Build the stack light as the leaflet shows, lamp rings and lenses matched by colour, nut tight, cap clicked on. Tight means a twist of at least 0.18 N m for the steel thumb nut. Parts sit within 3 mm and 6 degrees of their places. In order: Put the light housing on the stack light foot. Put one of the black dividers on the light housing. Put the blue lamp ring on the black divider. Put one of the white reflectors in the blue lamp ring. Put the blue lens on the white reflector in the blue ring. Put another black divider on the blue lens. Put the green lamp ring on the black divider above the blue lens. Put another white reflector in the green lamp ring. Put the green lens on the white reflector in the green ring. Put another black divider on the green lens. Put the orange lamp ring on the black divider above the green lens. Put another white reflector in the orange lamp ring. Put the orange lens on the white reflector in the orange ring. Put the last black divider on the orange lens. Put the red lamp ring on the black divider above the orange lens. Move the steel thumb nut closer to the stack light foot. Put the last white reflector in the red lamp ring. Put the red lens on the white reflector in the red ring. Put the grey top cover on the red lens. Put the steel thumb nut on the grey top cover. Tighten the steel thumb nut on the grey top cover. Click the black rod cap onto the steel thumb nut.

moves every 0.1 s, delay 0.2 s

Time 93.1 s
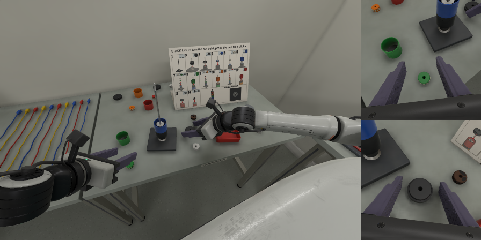C546 R508622354446571545563499577073e617561297 L454606315518571568596501473057e384519240 E475546

hold
R500500500500500500496 L500500500500500500496
hold
hold
hold
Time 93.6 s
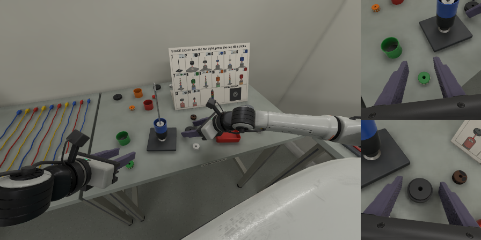C546 R508622354446571545563499577073e617561297 L454606315518571568596501473050e384519240 E475546

R500500500500500500496
hold
R500500500500500500496
hold
R500500500500500500496
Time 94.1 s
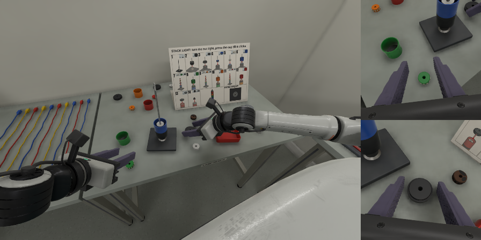C546 R508622354446571545563499577061e617561297 L454606315518571568596501473050e384519240 E475546

hold
R500500500500500500496
hold
R500500500500500500496
hold
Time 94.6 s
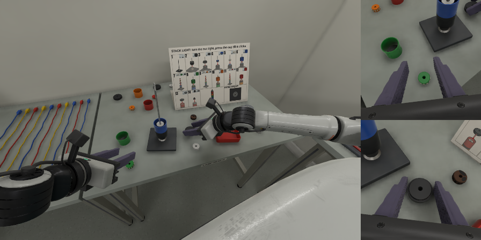C546 R508622354446571545563499577053e617561297 L454606315518571568596501473050e384519240 E475546

R500500500500500500496
hold
R500500500500500500496
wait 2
R500493500
R500484500
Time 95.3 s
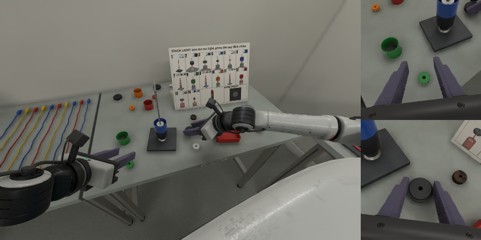C546 R508622354446571545563499577048e617561297 L454606315518571568596501473050e384519240 E475546

R500475501
R499468503
R498462503
R498458503
R497457503500499500500
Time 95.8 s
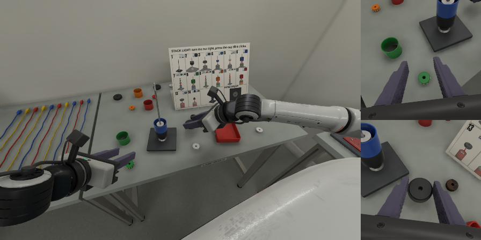C546 R508607355446571545564499577048e618556299 L454606315518571568596501473050e384520240 E475546

R497457502
R496456502500499500500
R496457502
R496458503500499500500
R496457503500499500500
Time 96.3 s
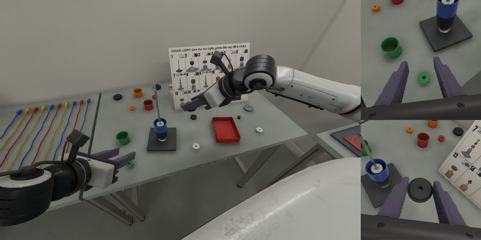C546 R506583356446571544562499578048e615552303 L454606315518571568596501473050e384520240 E475546

R496457503500499500500
R496457503500499500500
R496457503500499501500
R495458502500499500500
R490460498500499500500
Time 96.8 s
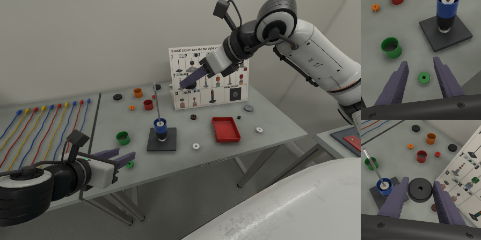C546 R504559358444571543561499580048e606550313 L454606315518571568596501473050e384519240 E475546

R483464494500498500500
R473479487
R466495481500499500500
R465505480501499501500
R469508482501498501500
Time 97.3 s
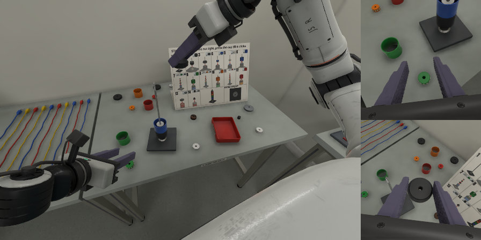C546 R493544352444572541559499581048e590545323 L454606315518571568596501474050e384519240 E475546

R474509484
R479508486
R484506489500499500500
R489503493
R495502497
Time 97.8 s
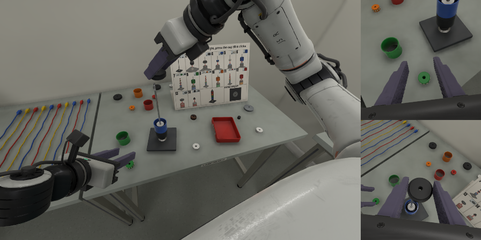C546 R479548344443571541557499582048e579545327 L454606315518571568596501473050e384519240 E475546

R499500499
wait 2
R500500500
R500502500
R500503500
R500503501
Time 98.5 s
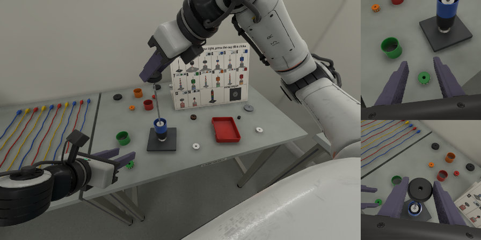C546 R478549343442571541557499582048e578546327 L454606315518571568596501473050e384519240 E475546

R500504500
R500505500
R500505500
R500505500
R500505500
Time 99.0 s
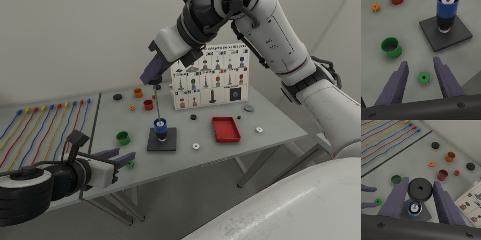C546 R478551343442571541557499582048e579547327 L454606315518571568596501473050e384519240 E475546

R500505500
R500505500
R500505500
R500505500
R500505500
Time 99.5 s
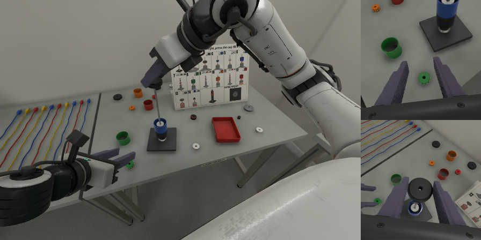C546 R478554343442571541557499582048e580548326 L454606315518571568596501473050e384519240 E475546

R500505500
R500505500
R500505500
R500505500
R500505500
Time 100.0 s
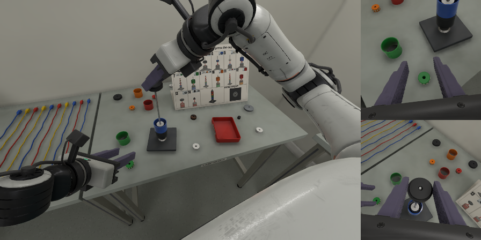C546 R478557343442571541557499582048e581550326 L454606315518571568596501473050e384519240 E475546

R500504500
R500504500
R500505501
R500505501
R501503500
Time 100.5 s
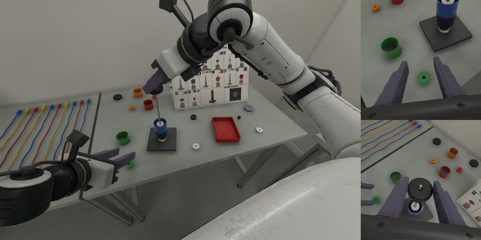C546 R478559343442571541557499582048e582551325 L454606315518571568596501473050e384519240 E475546

hold
hold
R500500501
R500501501
R500503501
R500506501
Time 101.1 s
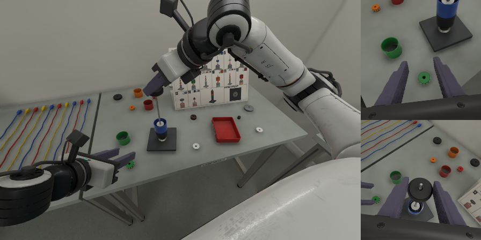C546 R478561343442571540556499583048e582552325 L454606315518571568596501473050e384520240 E475546

R500509501
R500513500
R500516501
R500516501
R500516500
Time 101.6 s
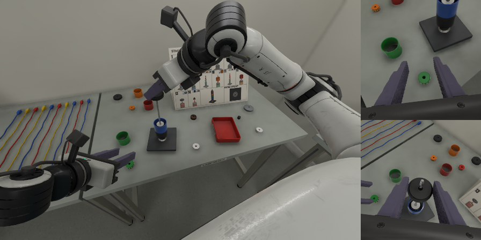C546 R478566343442571541557499582048e584555324 L454606315518571568596501473050e384519240 E475546

R500517500
R500518500
R501517501
R501516501
R501517501
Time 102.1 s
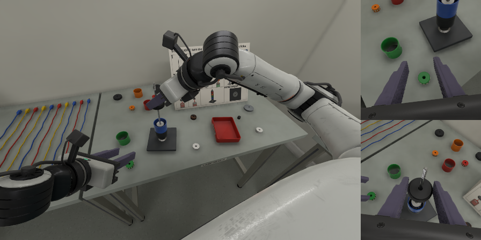C546 R478576343442571541557499582048e587559322 L454606315518571568596501473050e384519240 E475546

R501518501
R501517500
R500516501
R500517501
R500516501
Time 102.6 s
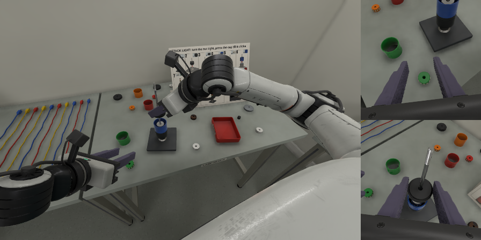C546 R478585343442571540556499583048e590563319 L454606315518571568596501473050e384519240 E475546

R501514501
R501512500
R500510501
R500508501
R500505501
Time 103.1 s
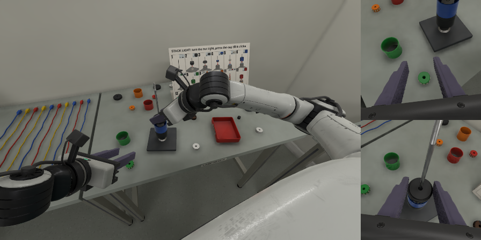C546 R478592343442571541557499582048e591565317 L454606315518571568596501473050e384519240 E475546

hold
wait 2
R500501501
R500502501
hold
R500502501
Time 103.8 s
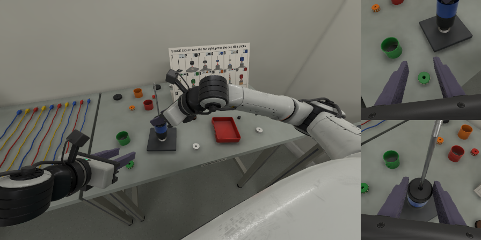C546 R478594343442571540556499583048e591566317 L454606315518571568596501473050e384520240 E475546

R501503501
R500503501
R500502500
R500503500
R500503501
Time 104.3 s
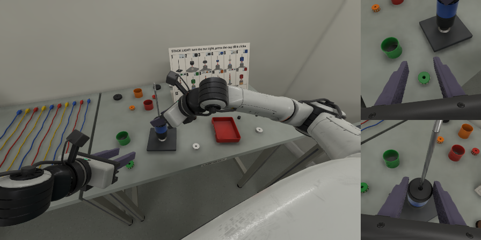C546 R478595343442571540556499583048e592566316 L454606315518571568596501473050e384520240 E475546

R500502501
R500503501
R500504501
R500500500
hold
hold
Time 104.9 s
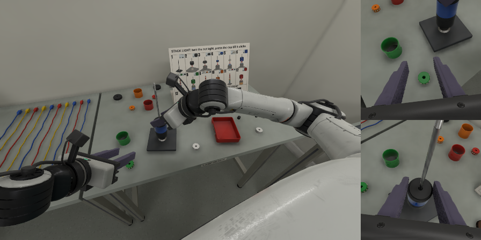C546 R478595343442571541557499582048e592567316 L454606315518571568596501473050e384520240 E475546

hold
R500500501
hold
R500500501500500500522
hold
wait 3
